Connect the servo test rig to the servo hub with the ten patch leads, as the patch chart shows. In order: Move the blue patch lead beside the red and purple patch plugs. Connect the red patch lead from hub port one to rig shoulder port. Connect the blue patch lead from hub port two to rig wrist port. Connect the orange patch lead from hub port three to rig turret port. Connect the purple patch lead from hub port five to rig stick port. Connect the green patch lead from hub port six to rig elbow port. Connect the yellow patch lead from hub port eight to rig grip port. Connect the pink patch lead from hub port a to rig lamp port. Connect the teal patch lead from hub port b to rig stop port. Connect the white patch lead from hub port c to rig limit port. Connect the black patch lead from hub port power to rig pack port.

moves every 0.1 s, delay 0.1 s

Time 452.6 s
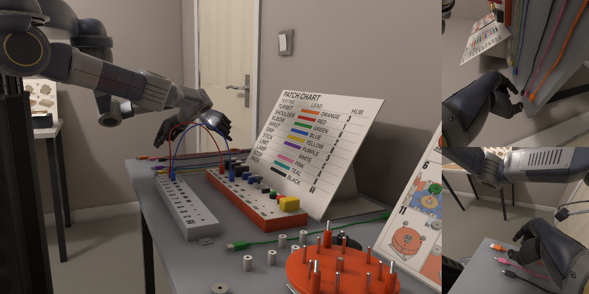C513 R443565550445581479464500593011t514529624i515565626m506544574r490540566l478539559e455512467 L508564575569567526465500594011t515471624i516435625m506457574r490459566l479461559e390540582

hold
hold
R494503497500500501500 L500503500501500498500
R489507495 L501507500502500496500
R484510492499500502500 L502512500502501494500
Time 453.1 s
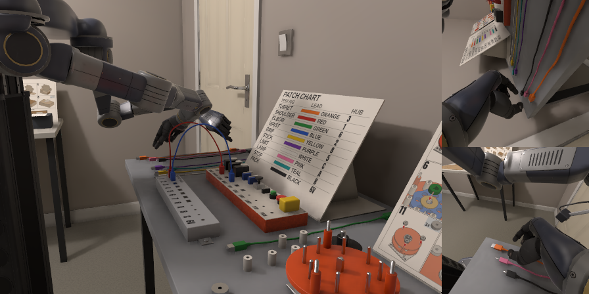C513 R441566550444580479464500593011t514529624i515565626m506544574r490540566l478539559e455512466 L508565575571566526465500594011t515471624i516435625m506457574r490459566l479461559e390541581

R480513491499500503500 L503516500502501493500
R482515492499500503500 L503517500502500494500
R486515494t501504500i501494500 L502516500502500496500t500497500i500504500
R492511496t501505500 L501512500t500496500
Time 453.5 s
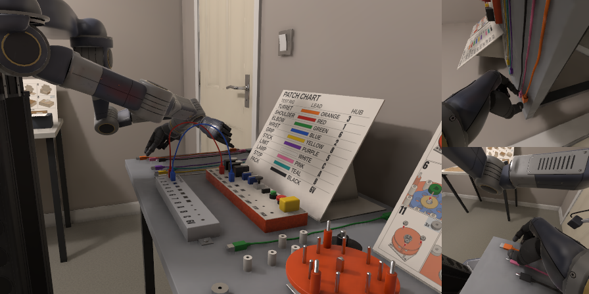C513 R434572547441578478464500593010t514529624i515565626m506544574r490540566l478539559e456518462 L510572575576558528466500594010t515471624i516435625m506457574r490459566l479461559e389546575

R495507498i501493500 L500508500i500505500e501501499
R498504499t500504500i501494500 L500503499t499497500i500505500e501499502
Rt500501500i500497499 Lt499497500i500505500
Rt500506498i501493497m500500499r500501499l501500499 L499500499t500499500i500502500
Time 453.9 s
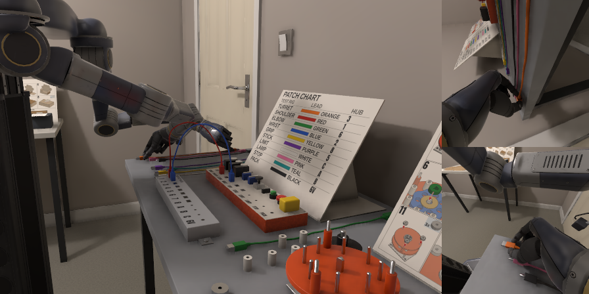C513 R432575546441578478465500593003t516533625i516559627m506544575r490540566l478539559e455520461 L510575575577557528466500594004t515468624i516440626m506457574r490459566l479461559e389548573

Rt501511496i502488495m500500497r500500497l501500497 Lt501496499i501505498
Rt501514495i502486495 Lt502490497i502510496m500500497r500500497l500500498
Rm500500497r500500497l501500497 Lt502486496i502514495
Rm500500497r500500497 Li502513495m500500497r500500497l501500497
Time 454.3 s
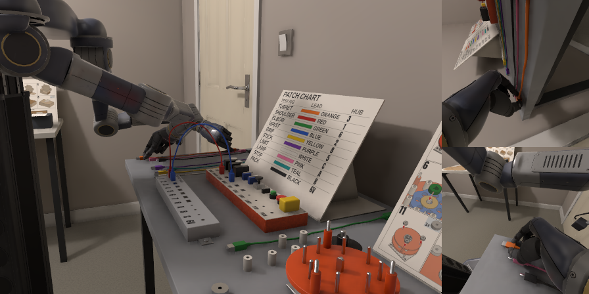C513 R432575546441578478464500593002t516534624i516557625m506544572r490540563l479539557e455520461 L510575575577557528466500594002t515467624i516442625m506457573r490459564l479461558e389548573

Rm500500497r500500497l500500498 Lm500500497r500500497
R499499499m500500497r500500497l500500498 Lm500500497l501499498
R499497499 L499497499t502486495m500500497r500500497l500500498
R499495499m500500497r500501497l500501498e502495500 L499494499
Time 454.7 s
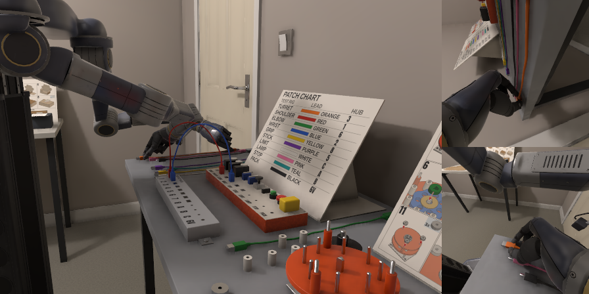C513 R432575546441578478464500593002t515534624i516558625m506544568r491540560l479539554e455520461 L510575575577558528466500594002t515466624i516443625m506456569r490460561l479460555e389548573

R499489499501500499500e506492497 L498488499500500501500m500500497r500499497l500500498
R500482498501500497500m500500497l500501498 L496482498499500503500
R501474496502500494500m500500497r499501499 L495474493498500506500
R501469492504500490500 L494468488496500509500m500500497r499499498l500499498
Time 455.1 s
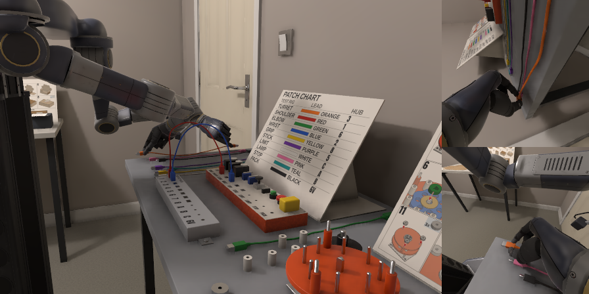C513 R433569546444580479464500593002t515534624i516558625m506544565r491540557l479541552e458518459 L509570575575561527466500594002t515466624i516442625m507456566r490459558l479460553e389546576

R502466485505500487500 L493464481495500513500e512471528
R503464479506500486500m500501499r500502499l500501499 L493463475494500515500e519466530
R503465475506500485500 L494463471494500516500m500499499r500499499l500499499
R503466472506500484500e517471468 L495464469494500517500
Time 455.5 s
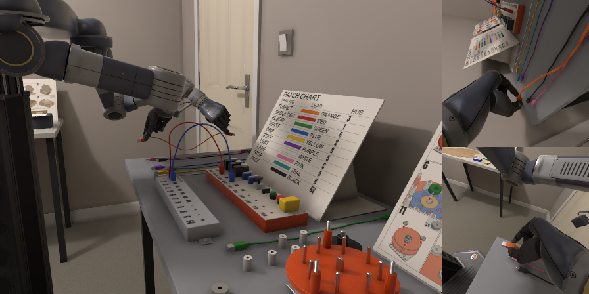C513 R435554540461591486465500594002t515534624i516558625m507545563r490542556l478541551e467509448 L506555566561576522466500594002t515466624i516442625m507456563r490458556l478459551e394534587

R503466472506500484500e514467468 L495464469494500517500
R503466472506500484500e510468471 L495465469493499517500
R502466472506500484500e507467471 L494465468493499517500
R503467472506500484500 L495466468494500517500
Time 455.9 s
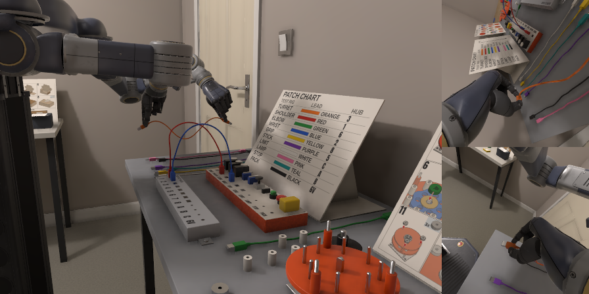C513 R438540528485599495465500594003t515534624i516558625m507545563r490543556l478542551e473496433 L503540552539591514465500594002t515466624i516442625m507455563r490457556l478458551e408519595

R505471470505499485500 L496470469494500516500
R506477466505499486500 L498477469494499515500e533475496
R509486461504500487500 L500486468495500514500e531481493
R511493457504500489500 L501493467495500513500e530488490
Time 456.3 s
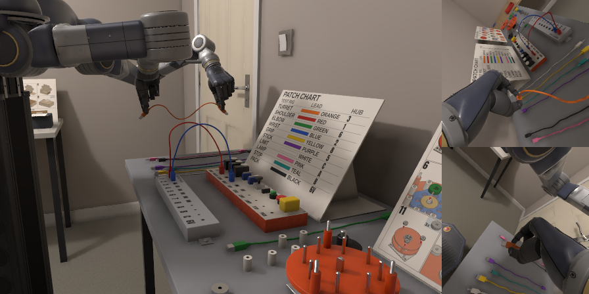C513 R441528514508600504465499594003t515534624i516558625m507545563r490543556l478542551e474483418 L502528538516599506465500594002t515466624i516442625m507455563r490457556l478458551e423506596

R513499454503500490500 L503499467495500511500e529494487
R515502452503500490500 L504502468496500511500e527497486
R515504451503500491500 L503503468496500511500e526498485
R515504451503500491500 L503503468496500510500e525498484
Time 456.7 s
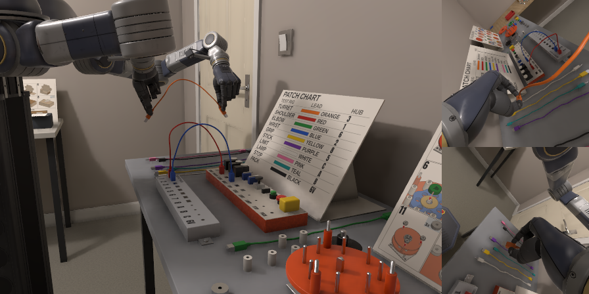C513 R449528494524597509465500594003t515534624i516558625m507545563r490543556l478542551e469482394 L503528524497600499465500594002t515466624i516442625m507455563r490457556l478458551e436502591

R515504451503500491500 L504503468496500510500
R515504451503500491500e453520445 L504503468496500510500
R515504451503500491500e444521448 L503504468496500511500
R516504452503500490500e438525455 L503504468496499511500
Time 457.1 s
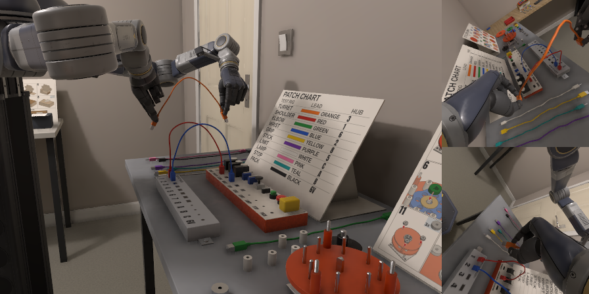C513 R456530472537592515465499594002t515534624i516558625m507545563r490543556l478542551e451490368 L504530509481598493465500594002t515466624i516442625m507455563r490457556l478458551e447502583

R515506455503500490500e437528467 L502507470496500510500
R514507459502500491500e440529476 L501512473495500510500
R513509467502500491500e448526487 L498519476495500511500
R511511476503500491500 L496527480496500511500
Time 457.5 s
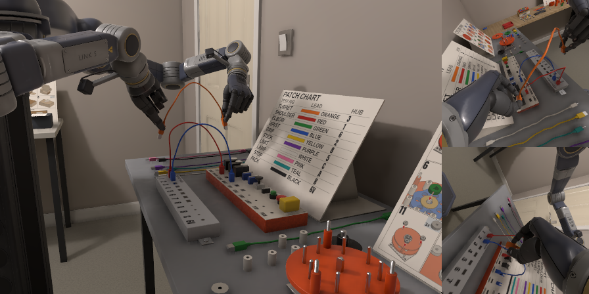C513 R464532453550584519465499594002t515534624i516558625m507545563r490543556l478542551e423502352 L504534496464592487465500594002t515466624i516442625m507455563r490457556l478458551e455504574

R510514484503500491500 L494533483496500510500
R509516489502500492500 L493536486496499509500
R507516492502500492500 L494534490497499508500
R507516493502500492500 L495530493498500506500e500515491
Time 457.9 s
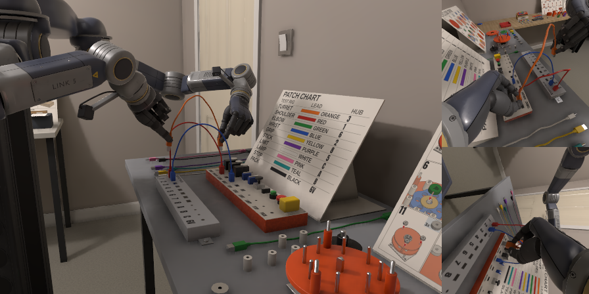C513 R469539447561576523465500594002t515534624i516558625m507545563r490543556l478542551e406514351 L502549488450585481465500594002t515466624i516442625m507455563r490457556l478458551e457513567

R506514493502500493500 L495524495498500503500e500510494
R505512494502500494500 L497519498499500501500
R503509496502500495500 L498512500
R502505498501500497500 L499507501
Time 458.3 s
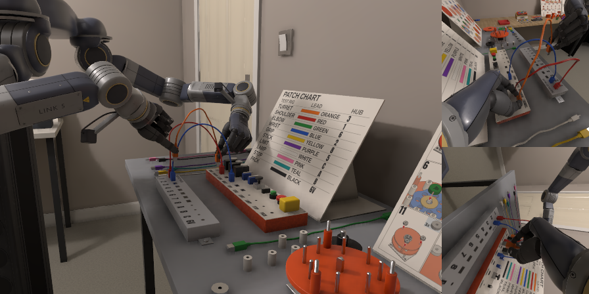C513 R472545444568568526465500594002t515534624i516558625m507545563r490543556l478542551e396522354 L500559486446582480465500594002t515466624i516442625m507455563r490457556l478458551e456519564

L499503501
hold
R499500500
hold
hold
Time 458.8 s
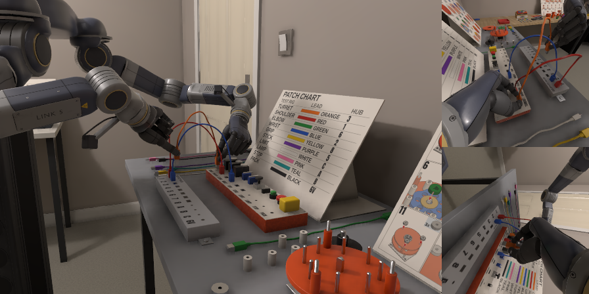C513 R472545444569567526465500594002t515534624i516558625m507545563r490543556l478542551e394523355 L500560486446582480465500594002t515466624i516442625m507455563r490457556l478458551e456520564

hold
R499500501
R499500502 L499500502
hold
R499499501
L499499500
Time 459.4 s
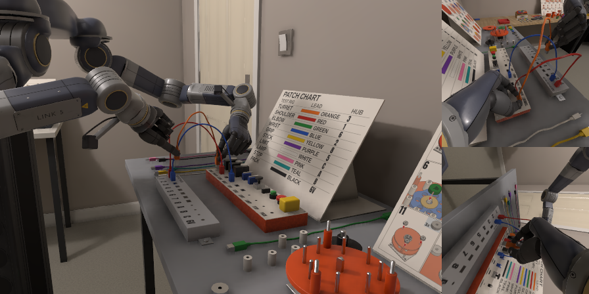C513 R472546444569567526465500594002t515534624i516558625m507545563r490543556l478542551e394523355 L500560487446582480465500594002t515466624i516442625m507455563r490457556l478458551e456520564

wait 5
L499500500
L499501499
L499503499
L499504500
L499504500
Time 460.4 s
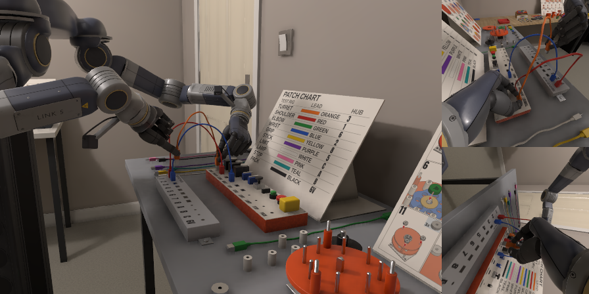C513 R472545444569567526465500594002t515534624i516558625m507545563r490543556l478542551e394523355 L500561486446582480465500594002t515466624i516442625m507455563r490457556l478458551e456520564

L499504500
L499503501
hold
hold
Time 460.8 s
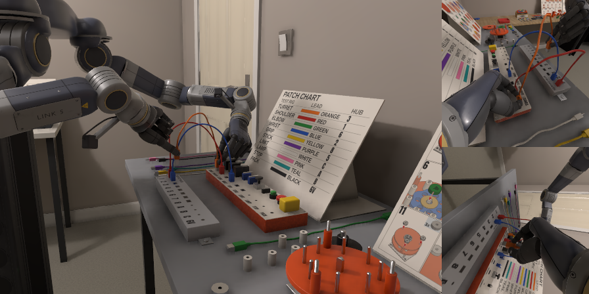C513 R472545444569567526465500594002t515534624i516558625m507545563r490543556l478542551e394523355 L500563486446582480465500594002t516466624i516442625m507455563r490457556l478458551e456521563

L498502500t502483494i503516494
L498503501t503474489i505526488m500500501r500500501l501500501
L498505501501500497500t504469486i506530485
L497506501503500494500r500499500
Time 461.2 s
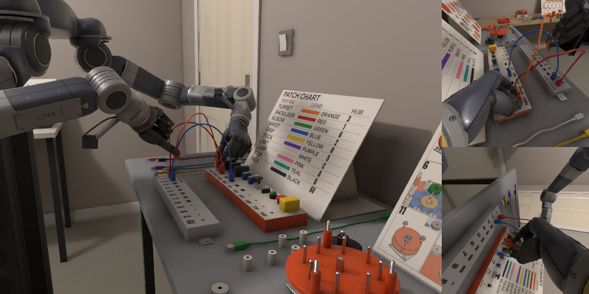C513 R472545444569567526465500594002t515534624i516558625m507545563r490543556l478542551e394523355 L500563486446582480465500594002t516465624i516442625m507455563r490457556l478458551e456521563

L496506500504500490500t504469485m500500499
L496507500505500488500l500500499
L497511501504500491500
L498514502t502471486i506531484e498502502
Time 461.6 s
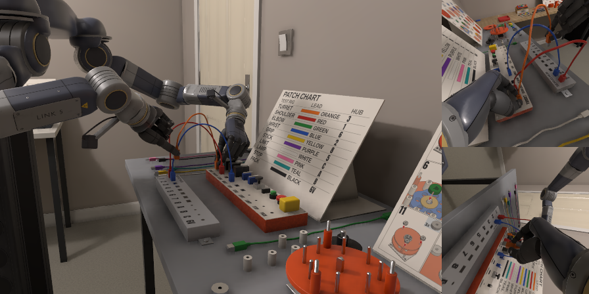C513 R472545444569567526465500594002t515534624i516558625m507545563r490543556l478542551e394523355 L500564486458589483464501593000t517464623i516442625m507455563r490457556l478458551e453521567

L498514503
hold
hold
hold
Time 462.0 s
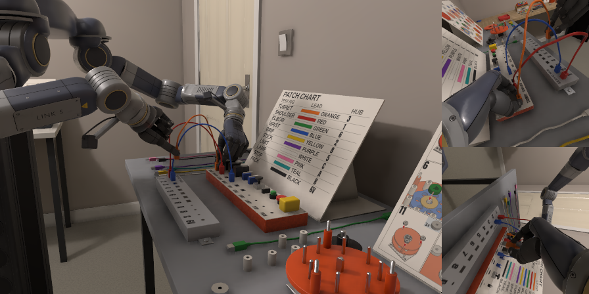C513 R472545444569567526465500594002t515534624i516558625m507545563r490543556l478542551e394524355 L500565486461591484464501593000t517464623i516442625m507455563r490457556l478458551e453521568

R500500502500500499500 L498508501t501485494i503517493
R499502504 L498507500t501500500i500501500
R498503506 L498504499t500501500i499499500
R497504508501500499500 L498500498t499502500i499497500
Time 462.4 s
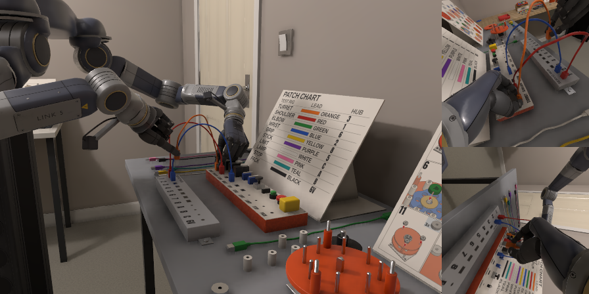C513 R472546445570567526465500594002t515534624i516558625m507545563r490543556l478542551e394524356 L500566486461591484464501593002t518466623i518442625m507455563r490457556l478458551e453521567

R496505510e502502501 L499496498t499502500i499496500
R495505510500500499500 L499495499t500502500i500495500
R495505510500500499500 L501494500i499495500
R496506510501500498500 L504492501t500501499i500496500
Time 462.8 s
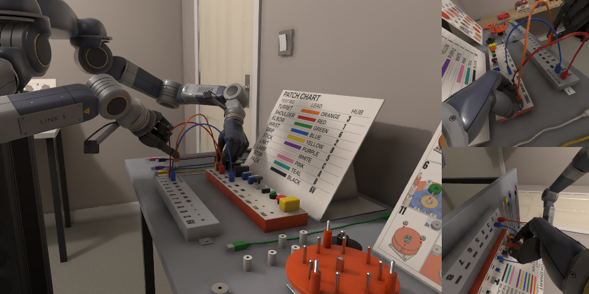C513 R471548449571566527465500594002t515534624i516558625m507545563r490543556l478542551e395525356 L500565486461591485465500594007t517469624i516438625m507455563r490457556l478458551e453521567

R497506510 L507485503499500502500
R497506510500500499500 L509479505499500504500i500500501
R496506510500500499500 L510476507498500507500t499500501i499500500m500501505r500500503l500501501
R496506509 L508475510496500509500t498501501m500502507r500502506l501502506e511486494
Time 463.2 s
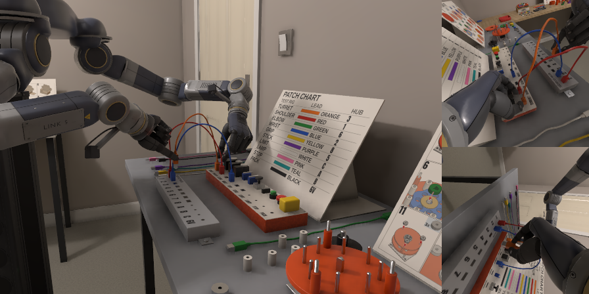C513 R470551453572564527465500594002t515534624i516558625m507545563r490543556l478542551e396528358 L503559487458589484465500593010t517470623i516435625m507455563r490457556l478458551e456518566

R497508507500500499500 L503478516496501509500r500504505l500501504
R497512505 L497483523498500507500t499501501r500502505l500501503
R498514503 L491488529m500500502r500500502l501502503
R499514501 L488492532499500501500m500500502r500500502l501501503
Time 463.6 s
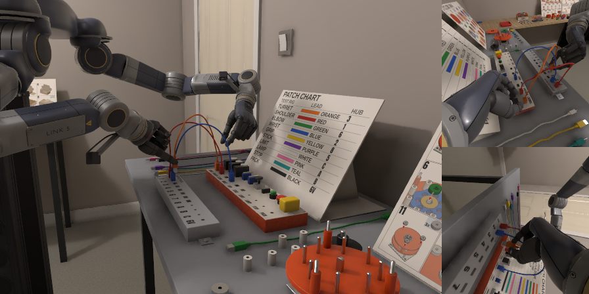C513 R469555456573563527465500594002t515534624i516558625m507545563r490543556l478542551e396531359 L505549494447583480465500594010t515471624i515435625m507457569r490460562l478460555e458514566

R499511500 L490495526m499500502r500500502
R499508500 L493497516m499500502r500500502l500500501
L496499507m500500502r500500502l500500501
Ll500500501
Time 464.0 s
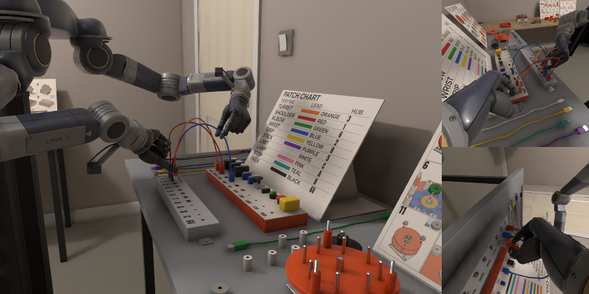C513 R469560456573563527465500594002t515534624i516558625m507545563r490543556l478542551e394531360 L501547505447582479464500593011t515472625i515435625m506458571r490460565l479461558e452515573

Lm500499502
Rt500513496i502486494
hold
hold
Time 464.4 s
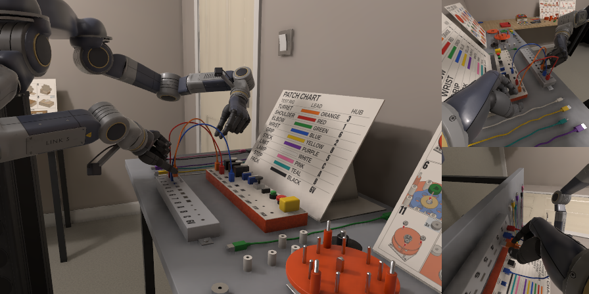C513 R469560456573563527465500594002t515534624i516557625m507545563r490543556l478542551e394531360 L500547505446582480465500594011t515472625i515434625m506457573r490460566l479461559e452515573

hold
hold
hold
R499502500503501500500
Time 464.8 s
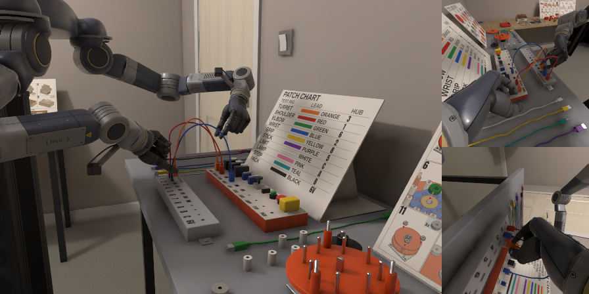C513 R469560456573563527465500594003t514534624i516557625m507545563r490543556l478542551e394531360 L500547505446582480465500594011t515472625i515434625m506457574r490460566l479461559e452515573

R499504500505503501500
R499504500
R499504500
R499505500t502513496i502487496
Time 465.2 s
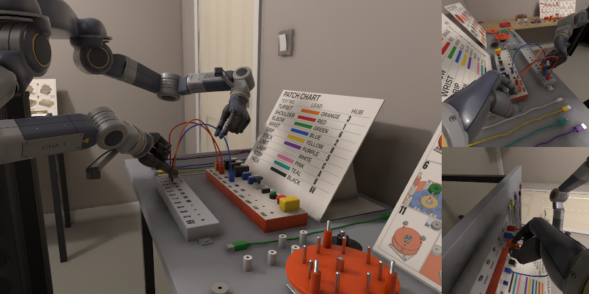C513 R469562456573563528468496594003t514534624i516557625m507545563r490543556l478542551e392531360 L500547505446582480465500594011t515472625i515434625m506457574r490460566l479461559e452515573

R499505500
hold
hold
hold
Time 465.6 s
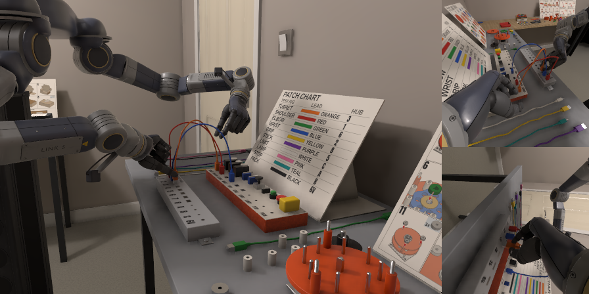C513 R469563456573562528468495595003t514534624i516557625m507545563r490543556l478542551e392531360 L500547505446582480465500594011t515472625i515434625m506457574r490460566l479461559e452515573

R500504499t504521492i504479491l500500501
R500506498t505527489i505473487
R500507497t505528488i506472486
R500508497
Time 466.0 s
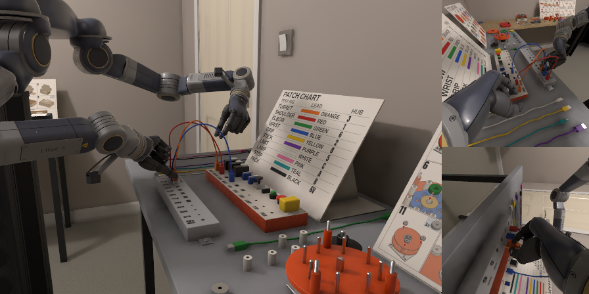C513 R469564456573562528468495594002t514535624i516557625m507545563r490543556l478542551e392531360 L500547505446582480465500594011t515472625i515434625m506457574r490460566l479461559e452515573

R501507498l501500500
hold
hold
R502506499
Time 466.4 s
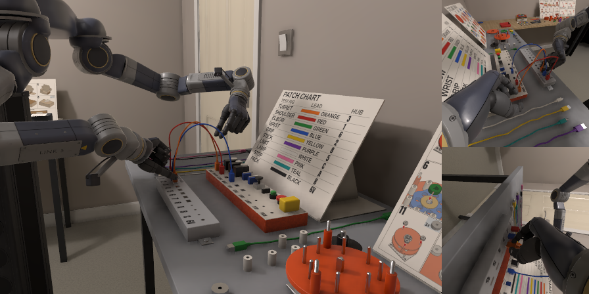C513 R469564456573562529467495594001t514535623i516557625m507545563r490543556l478542551e391531360 L500547505446582480465500594011t515472625i515434625m506457574r490460566l479461559e452515573

R502507500
R502508499
R502511498
R503513498
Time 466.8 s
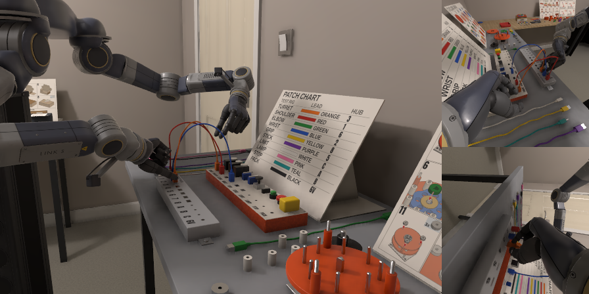C513 R469565456573562529467495594001t513535623i516557625m507545563r490543556l478542551e392531360 L500547505446582480465500594011t515472625i515434625m506457574r490460566l479461559e452515573

R503512498
R503511497
hold
hold
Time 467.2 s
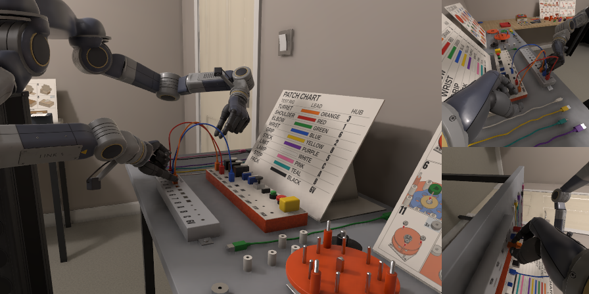C513 R469566456573562529467495594001t512536623i516558625m507545563r490543556l478542551e391531360 L500547505447582480465500594011t515472625i515434625m506457574r490460566l479461559e452515573

R501505500t504520492i504477490
R500500501t501507498i501492497
R498499502t500499500i500501500
R495498502t500498500i499502500e502496497
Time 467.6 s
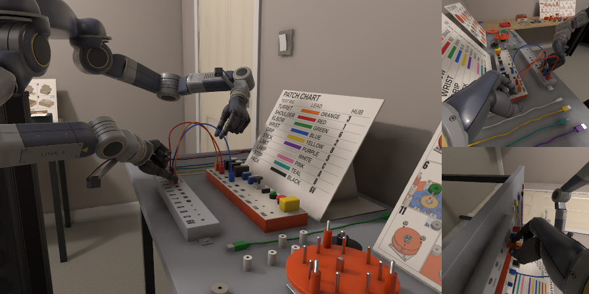C513 R469566456573563528467495594002t513534623i516558626m507545563r490543556l478542551e392531360 L501547505446582480465500594011t515472625i515434625m506457574r490460566l479461559e452515573

R493497502t500498500i499504500e503491494
R492497501t500499500e503491494
R494497501t500500499i499505500e502495496 Le501496501
Re501499499
